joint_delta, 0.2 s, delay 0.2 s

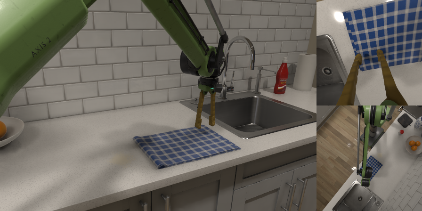R joints -31 56 121 0 90 -59, 822 473 965, -1 -1 -100, -100 -1 1, 50. Torso joints 359. Camera 251 -263 1352, 42 85 -33, 90 -44 1

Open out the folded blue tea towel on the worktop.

R502513485499494500500
